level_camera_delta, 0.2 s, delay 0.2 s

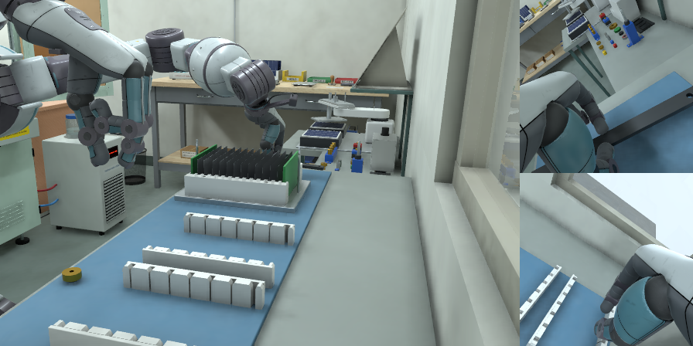R -170 127 535, 0 100 0, 97 0 -26, 2, tips 21 42 154, 24 74 155, 9 54 93. L 37 315 1216, 0 100 0, -27 0 -96, 6, tips 24 -38 133, 28 -73 135, 9 -56 79. Base. Camera 351, 0 27 96, 100 -2 0

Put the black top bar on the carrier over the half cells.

R500500500500500500499t500500500i500500500m500500500 L493441484500499500494t502489495i502511494m500500500 B500500500
